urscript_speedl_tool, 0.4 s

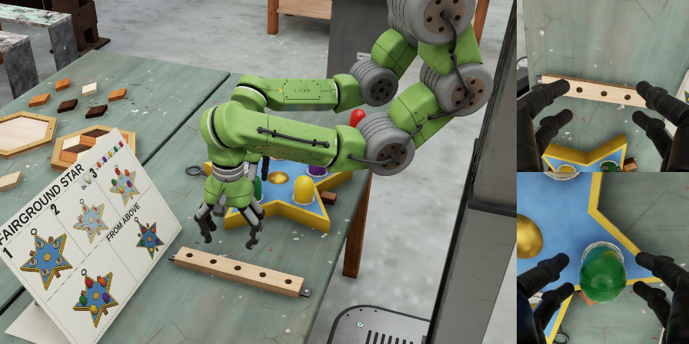R -15 857 1187, 0 100 0, -34 0 -94, 69, tips 19 -43 147, 18 42 146, -18 42 146, -18 -42 147. L -54 766 887, 0 100 0, -98 0 21, 69, tips 19 42 147, 18 -43 147, -18 -42 147, -18 43 146. Base. Camera 941, 0 57 82, 100 0 0

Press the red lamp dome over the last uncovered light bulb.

speedl(in_tool([-0.001, -0.001, -0.057, 0.00, 0.00, 0.00]), a=5) # right
rq_move(115) # right
set_thumb([0.000, 0.000, 0.000]) # right
set_index([0.000, 0.000, 0.000]) # right
set_middle([0.000, 0.000, 0.000]) # right
set_ring([0.000, 0.000, 0.000]) # right
speedl(in_tool([0.000, 0.000, 0.000, 0.00, 0.00, 0.00]), a=5) # left
rq_move(116) # left
set_thumb([0.000, 0.000, 0.000]) # left
set_index([0.000, 0.000, 0.000]) # left
set_middle([0.000, 0.000, 0.000]) # left
set_ring([0.000, 0.000, 0.000]) # left
set_base([0.000, 0.000, 0.000])
